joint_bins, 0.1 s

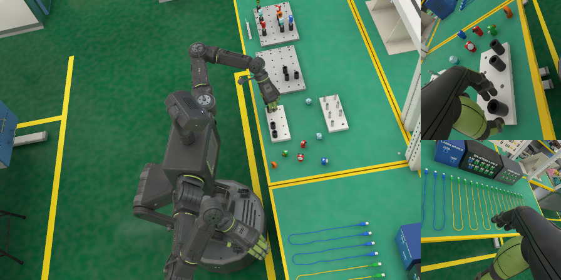R joints 142 81 -84 116 -88 115 -131, 317 -402 332, 0 0 -100, 94 -34 0, 96, tips 15 -12 123, 21 106 124, 4 106 125, -13 107 122, -28 104 102. L joints 83 108 -86 124 116 -58 -46, 295 373 55, 0 0 -100, -59 80 0, 36, tips 15 -21 124, 24 -73 125, 7 -72 125, -10 -40 66, -22 -39 60. Torso joints 280. Camera 519 -871 1750, -24 51 -83, 97 15 -19

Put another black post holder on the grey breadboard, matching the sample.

128 128 128 128 128 128 128 255 128 128 128 128 128 128 128 128 128 128 128 128 128 128 128 127 127 126 128 127 130 127 96 128 128 128 128 128 128 128 128 128 128 128 128 128 128 128 128
